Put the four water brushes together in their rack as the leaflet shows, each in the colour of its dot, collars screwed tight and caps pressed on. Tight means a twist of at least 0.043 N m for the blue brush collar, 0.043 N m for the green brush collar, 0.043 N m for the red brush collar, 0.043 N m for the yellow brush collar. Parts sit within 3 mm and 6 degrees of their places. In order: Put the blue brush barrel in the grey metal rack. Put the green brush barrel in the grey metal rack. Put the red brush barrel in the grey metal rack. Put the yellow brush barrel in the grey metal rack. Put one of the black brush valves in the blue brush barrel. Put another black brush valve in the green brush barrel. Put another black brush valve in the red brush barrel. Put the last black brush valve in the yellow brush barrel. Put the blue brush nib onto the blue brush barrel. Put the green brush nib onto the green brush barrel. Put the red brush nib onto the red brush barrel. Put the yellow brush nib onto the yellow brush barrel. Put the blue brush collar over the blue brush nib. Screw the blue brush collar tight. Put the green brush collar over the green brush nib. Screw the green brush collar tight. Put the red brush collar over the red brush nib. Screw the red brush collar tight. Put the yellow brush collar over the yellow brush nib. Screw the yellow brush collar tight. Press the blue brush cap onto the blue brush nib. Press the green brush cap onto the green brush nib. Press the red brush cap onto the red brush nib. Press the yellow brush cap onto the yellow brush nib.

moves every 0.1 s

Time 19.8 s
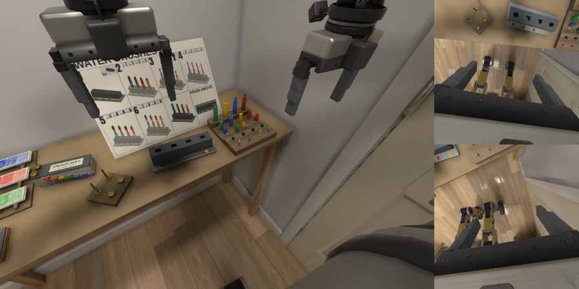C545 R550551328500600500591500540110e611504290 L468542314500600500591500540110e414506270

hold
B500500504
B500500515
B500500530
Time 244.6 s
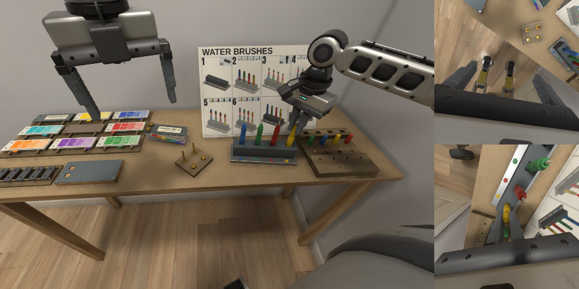C545 R554584348499600500447500585013e607537299 L465542314500600500591500541110e411506270

R501501500500556499500
R501501500500557499500
R501501500500557500500
R501501500499556500500
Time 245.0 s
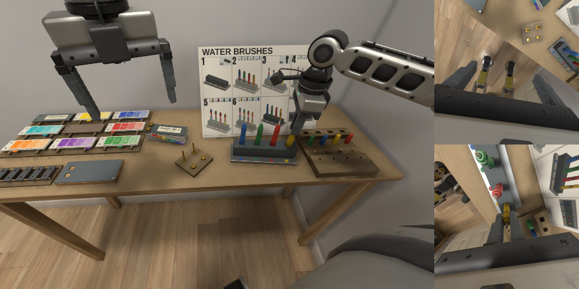C545 R554584348499600501527500596013e608538299 L465542314500600500591500541110e411506270

R501501500499556499500
R501501500499556499500e499498502
R501501500500556499500
R501500499500556500500
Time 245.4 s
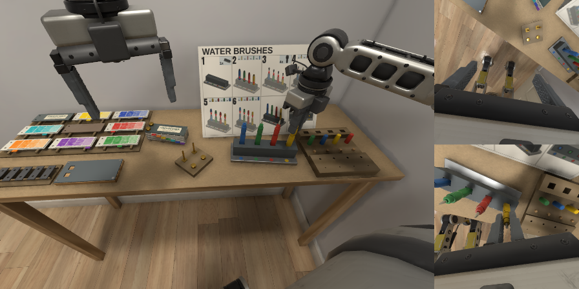C545 R554584348500600501589500545013e607537299 L465542314500600500591500541110e411506270

R500501499500556500500
R500501500499556500500
R500501500499556500500
R500501499499557500500
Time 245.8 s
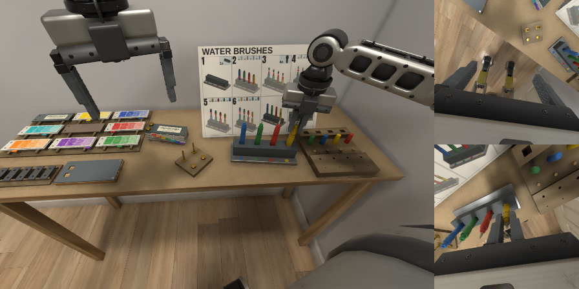C545 R554584348500600500593500464013e607537299 L465542314500600500591500541110e411506269

R500500499500556500500
R500501499500556500500
R500501500499556500500
R500501500499556500500
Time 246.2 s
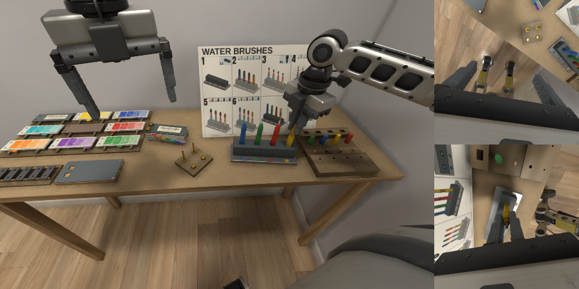C545 R554584348500600500536500407013e607538299 L465542314500600500591500541110e411506270

R500500500500556500500
R500500500500556500500e502496499
R500501500500553500514
R500500500500534500509
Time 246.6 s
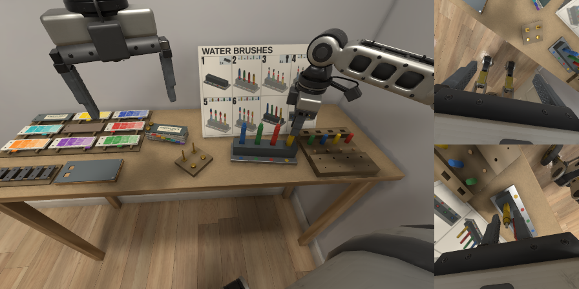C545 R555584348500600500460500408027e607537300 L465541314500600500591500541110e411506270

hold
R500500500
R500500500500496501500
R500500500500477500500
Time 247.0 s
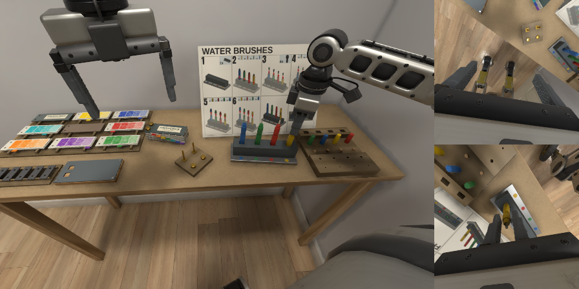C545 R555584348500600500462500408022e607537299 L465541314500600500591500541110e411506269

R500500500500456500500
R500500500500446500500
R500500500500444500500
R500500500500444500500
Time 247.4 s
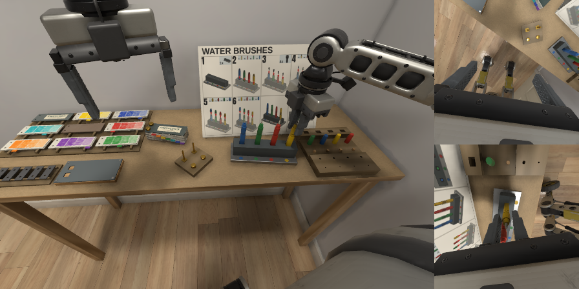C545 R555584348500600500539500408022e607537299 L465541314500600500591500541110e411506270

R500500500500444500500
R500500500500444500500
R500500500500443500500
R500500500500443500500
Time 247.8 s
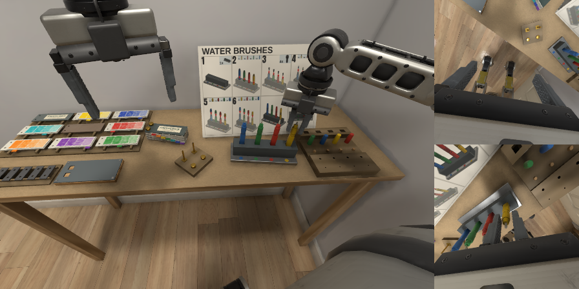C545 R555584348500600500594500467022e607537299 L465541314500600500591500541110e411506270

R500500500500444500500
R500500500500444500500
R500500500500444500500
R500500500500444499500
